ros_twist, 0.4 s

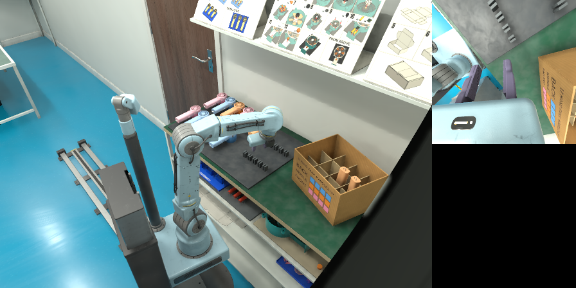R 442 23 185, 7 34 -94, 99 -17 1, 41. Base. Camera -178 -881 1085, 32 71 -63, 89 -46 -7

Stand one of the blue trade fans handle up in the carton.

twist: {linear: {x: -0.145, y: 0.147, z: -0.056}, angular: {x: -0.41, y: -0.09, z: 1.17}}
gripper: {position: 0.041}
cmd_vel: {linear: {x: 0.000, y: 0.000}, angular: {z: 0.000}}
